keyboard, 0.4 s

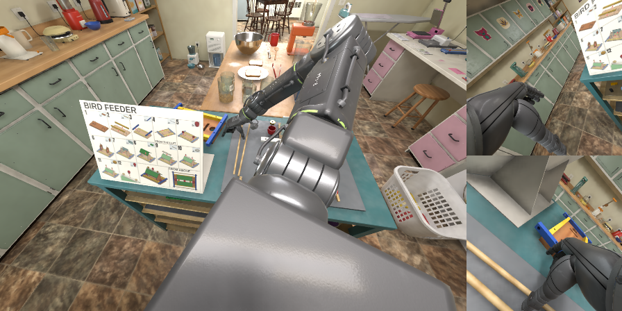R 0 522 520, 0 100 0, -99 0 14, 61, tips 13 -11 103, 13 89 104, 5 36 62, -8 34 55, -18 33 50. L -501 365 16, -18 97 18, 68 26 -68, 81, tips 13 10 103, 18 -89 104, 3 -90 105, -11 -90 102, -24 -88 86. Base. Head -60 52. Camera 557, 0 79 61, 100 0 0

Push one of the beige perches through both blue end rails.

R> a5 f5 w1
